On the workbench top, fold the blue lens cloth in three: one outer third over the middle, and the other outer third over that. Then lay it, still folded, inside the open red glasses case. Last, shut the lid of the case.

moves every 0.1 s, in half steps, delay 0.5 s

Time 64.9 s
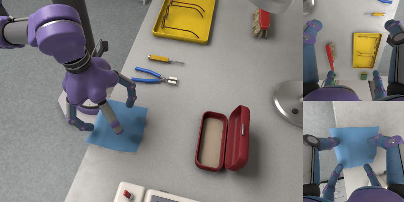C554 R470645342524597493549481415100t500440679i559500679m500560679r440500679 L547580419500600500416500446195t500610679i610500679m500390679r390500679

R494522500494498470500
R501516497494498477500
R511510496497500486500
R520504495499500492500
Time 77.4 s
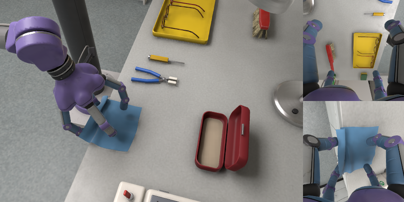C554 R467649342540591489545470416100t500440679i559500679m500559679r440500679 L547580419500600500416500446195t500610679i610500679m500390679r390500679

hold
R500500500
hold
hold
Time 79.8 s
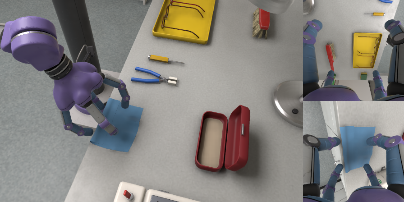C554 R469648342543590489544469416100t500440679i559500679m500559679r440500679 L547580419500600500416500446195t500610679i610500679m500390679r390500679

R504492501496500482500
R506492500496500484500t500502500i498500500m500498500
Rr505504499
R506498500498498494500
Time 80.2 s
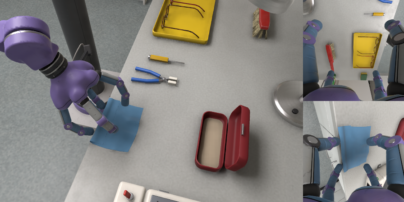C554 R469645342551585487541463417100t500439679i559500679m500559679r438498679 L547580419500600500416500446195t500610679i610500679m500390679r390500679

hold
hold
R498502501500498500500
R491504503502498506500
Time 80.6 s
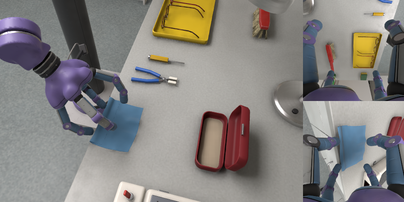C554 R469644341560579484536456418100t500439679i559500679m500559679r435495679 L547580419500600500416500446195t500610679i610500679m500390679r390500679

R486506503502500512500i502500500m500502500r505504500
R488506502504500516500t500495500i508500500m500508500r496501500
R492508501506500523500 L500500500
R494510500507500531500r495500500
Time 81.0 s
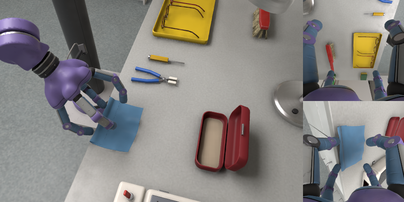C554 R469643342561578484536455418099t500440679i558500679m500558679r434495679 L547580419500600500416500446195t500610679i610500679m500390679r390500679

R494512500508500535500t500494500i507500500m500507500r493500500
R494512502508500535500m500505500
R496518501508500533500
R500522500505500532500
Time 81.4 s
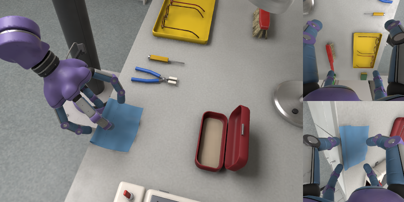C554 R467645342555582486539460417101t500439679i560500679m500560679r439500679 L547580419500600500416500446195t500610679i610500679m500390679r390500679

R500522500504500524500
R501516502502502516500 L499500498
R496512501501502510500
R492508503
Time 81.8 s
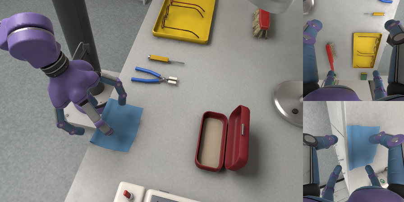C554 R464647343535593492547475415117t500432679i568500679m500568679r432500679 L547580419500600500416500446195t500610679i610500679m500390679r390500679

R482506504
R474506505
R472506506 L500500500
R470506506i498499500
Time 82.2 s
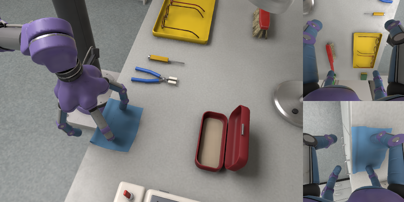C554 R464652343519598496550486415119t500431679i570500679m500569679r430500679 L547580419500600500416500446195t500610679i610500679m500390679r390500679

R470506506i497498500m499498500
R472506506
R482506504i496498500m498497500
Ri496498500
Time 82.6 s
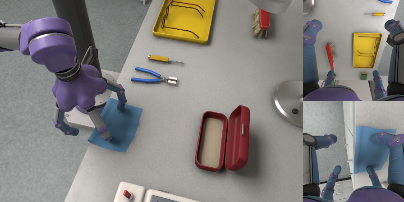C554 R461652344518598495550487414121t500431679i571501679m501571679r430500679 L547580419500600500416500446195t500610679i610500679m500390679r390500679

hold
Ri496498500
Ri496498500
Rm498497500
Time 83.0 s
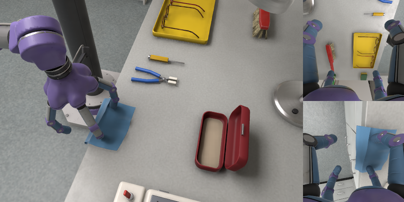C554 R455652345518598495550487414121t500430679i572501679m501571679r430500679 L547580419500600500416500446195t500610679i610500679m500390679r390500679

Ri496498500m498496500
hold
hold
Rm499496500
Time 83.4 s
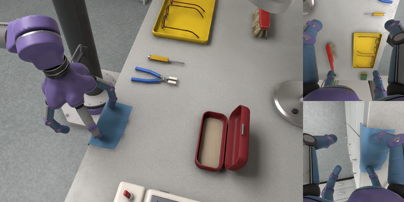C554 R455652345518598495550487414121t500430679i571500679m500571679r430500679 L547580419500600500416500446195t500610679i610500679m500390679r390500679

hold
hold
hold
hold
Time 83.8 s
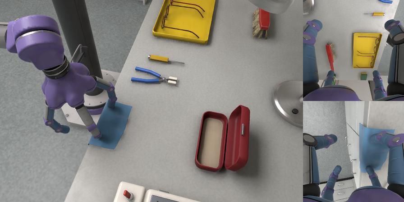C554 R455652345518598495550487414120t500430679i570500679m500570679r430500679 L547580419500600500416500446195t500610679i610500679m500390679r390500679

hold
hold
hold
Rm500496500
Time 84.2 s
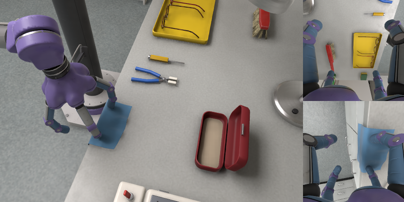C554 R455652345518598495550487414120t500430679i570500679m500570679r430500679 L547580419500600500416500446195t500610679i610500679m500390679r390500679

hold
hold
hold
hold
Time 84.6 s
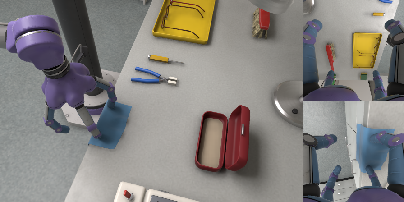C554 R455652345518598495550487414120t500430679i570500679m500570679r430500679 L547580419500600500416500446195t500610679i610500679m500390679r390500679

Ri497499500
hold
Ri497500501m500497501
hold
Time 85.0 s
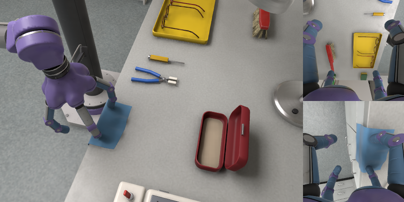C554 R455652345518598495550487414120t500430679i570500679m500570679r430500679 L547580419500600500416500446195t500610679i610500679m500390679r390500679

hold
Ri498500500m500497500
hold
hold
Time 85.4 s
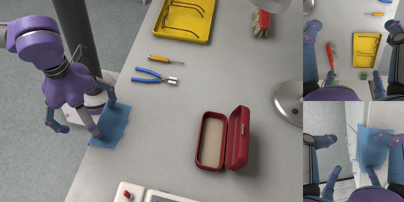C554 R455652345518598495550487414120t500430679i570500679m500570679r430500679 L547580419500600500416500446195t500610679i610500679m500390679r390500679

hold
hold
hold
R508506497
R517506494501498502500
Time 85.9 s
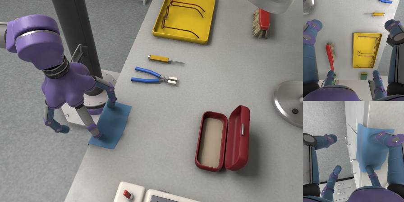C554 R455652345518598495550487414119t500430679i570500679m500569679r430500679 L547580419500600500416500446195t500610679i610500679m500390679r390500679

R525506493m501499500
R526506495i500502500
R526506495m502502500
R525506493501498502500i502502500m502503500
R525506493m502504500
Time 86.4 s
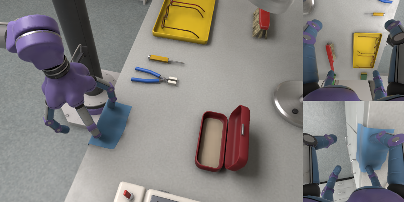C554 R455652345518598495550487414118t500430679i569499679m499568679r430500679 L547580419500600500416500446195t500610679i610500679m500390679r390500679

R526506495i503501500m501504500
R526506495
R524504496501498502500i503501500m500503500
R514504497m500502501
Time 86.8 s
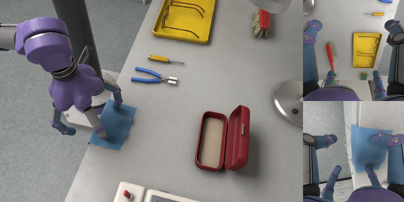C554 R460652344518598496551487415116t500430679i567500679m499566679r430500679 L547580419500600500416500446195t500610679i610500679m500390679r390500679

Rm500502501
hold
Ri500499500
hold
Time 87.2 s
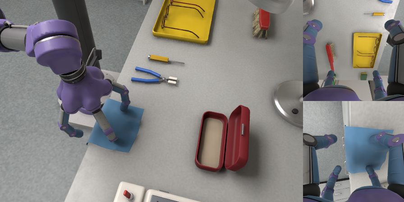C554 R465652342518598496552487415119t500430679i569500678m501569678r430500679 L547580419500600500416500446195t500610679i610500679m500390679r390500679

hold
hold
Ri500499501
R504504499501498502500
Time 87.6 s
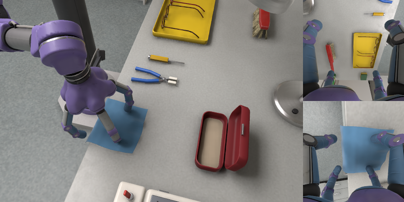C554 R467652342518598496552487416120t500430679i570501678m500570679r430500679 L547580419500600500416500446195t500610679i610500679m500390679r390500679

R507506495501494502500i499498501
R504504494500494500500
R501500497
R496498501498502494500m500499500
R489496506496504484500i501501500
R479498507496506476500t500505500i495501499m500495499r505500500
R474506509494506470500
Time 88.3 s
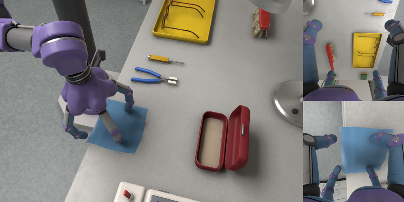C554 R468652341518598497554487417121t500430679i569499679m500571679r430500679 L547580419500600500416500446195t500610679i610500679m500390679r390500679

R476512511492506467500t500505500m500495500r505500500
R482512509494502464500t500501500m500498500r502500500
R486510507494500464500t500501500i498500500m500498500r501500500
R489512504494500464500t500505500i495500500m500495500r505500500
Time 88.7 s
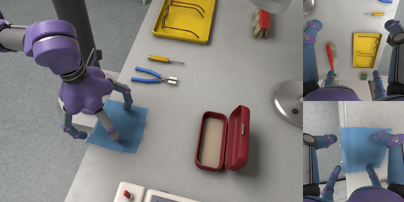C554 R467651342523597495553483417121t500430679i569499679m500571679r430500679 L547580419500600500416500446195t500610679i610500679m500390679r390500679

R492512503492498467500
R498508501494498472500m500495500
R506506498497498480500m500498500
R513504495499500490500m500498500
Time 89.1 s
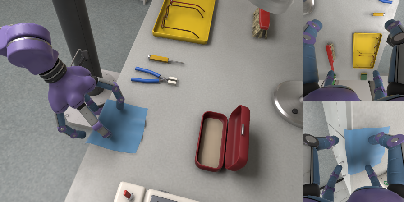C554 R463653343546588488543466416111t500435679i565500678m500566679r435500679 L547580419500600500416500446195t500610679i610500679m500390679r390500679

R520500495
R520494495
R516490496501500502500
R510486499
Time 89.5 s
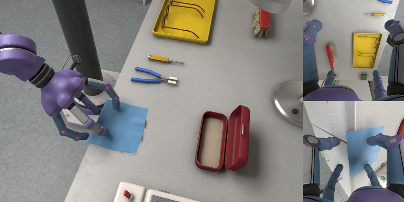C554 R463655344563576484535454418101t500440679i560500679m500561679r439500679 L547580419500600500416500446195t500610679i610500679m500390679r390500679

R504482499501500502500
R500480500499500504500
R500480500
R500482500501500502500
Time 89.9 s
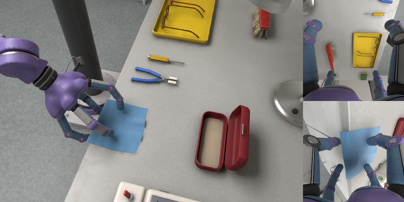C554 R466655343565574484534453419100t500440679i560500679m500560679r440500679 L547580419500600500416500446195t500610679i610500679m500390679r390500679

R500480500
R500480500
R500482500
R500488500
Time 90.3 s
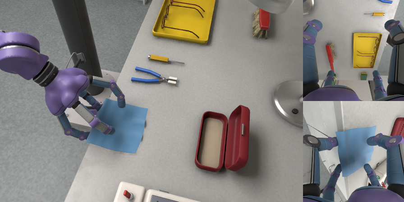C554 R467651343563576484535454418100t500440679i560500679m500560679r440500679 L547580419500600500416500446195t500610679i610500679m500390679r390500679

hold
hold
hold
hold
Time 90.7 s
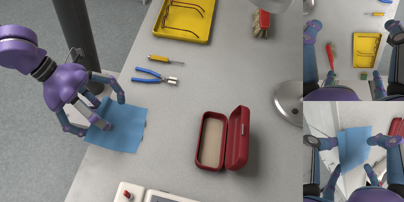C554 R467647343563576484535454418100t500440679i560500679m500560679r440500679 L547580419500600500416500446195t500610679i610500679m500390679r390500679

hold
R497500499t500502500i498500500m500498500r502500500
R496500499t500505499i493500499m500493499r507500499
R494500500t500509498i487500498m500487498r513500498
R494500502500498500500t500510498i486500497m500486497r514500497
R492502503t500509499i488500498m500488498r512500498
